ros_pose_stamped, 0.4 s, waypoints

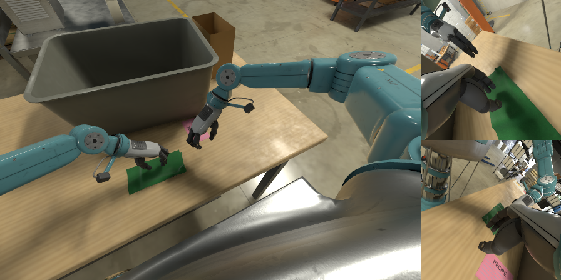R 405 -167 83, -1 0 -100, -18 98 0, 39, tips 16 20 124, 21 73 125, 4 73 125. L 425 12 32, 0 -1 -100, 4 100 -1, 30, tips 15 -25 125, 21 -69 126, 4 -70 125. Head -27 55. Camera 100 -33 564, 51 -26 -82, -45 -89 0
right_pose: {position: {x: 0.4046, y: -0.1665, z: 0.0828}, orientation: {x: 0.090, y: -0.996, z: 0.001, w: 0.004}}
right_gripper: {position: 0.0386}
right_thumb: {thumb_x: 0.0156, thumb_y: 0.0198, thumb_z: 0.1244}
right_index: {index_x: 0.0212, index_y: 0.0735, index_z: 0.1255}
right_middle: {middle_x: 0.0042, middle_y: 0.0733, middle_z: 0.1254}
left_pose: {position: {x: 0.4250, y: 0.0123, z: 0.0321}, orientation: {x: -0.020, y: -1.000, z: 0.005, w: 0.001}}
left_gripper: {position: 0.0299}
left_thumb: {thumb_x: 0.0149, thumb_y: -0.0246, thumb_z: 0.1247}
left_index: {index_x: 0.0210, index_y: -0.0694, index_z: 0.1257}
left_middle: {middle_x: 0.0040, middle_y: -0.0696, middle_z: 0.1251}
head: {pan: -0.469, tilt: 0.960}

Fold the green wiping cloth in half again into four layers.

right_pose: {position: {x: 0.4038, y: -0.1659, z: 0.0827}, orientation: {x: 0.090, y: -0.996, z: 0.001, w: 0.004}}
right_gripper: {position: 0.0393}
right_thumb: {thumb_x: 0.0155, thumb_y: 0.0199, thumb_z: 0.1244}
right_index: {index_x: 0.0207, index_y: 0.0736, index_z: 0.1254}
right_middle: {middle_x: 0.0041, middle_y: 0.0732, middle_z: 0.1255}
left_pose: {position: {x: 0.4238, y: 0.0123, z: 0.0208}, orientation: {x: -0.020, y: -1.000, z: 0.004, w: 0.002}}
left_gripper: {position: 0.0307}
left_thumb: {thumb_x: 0.0146, thumb_y: -0.0243, thumb_z: 0.1249}
left_index: {index_x: 0.0210, index_y: -0.0698, index_z: 0.1258}
left_middle: {middle_x: 0.0040, middle_y: -0.0694, middle_z: 0.1251}
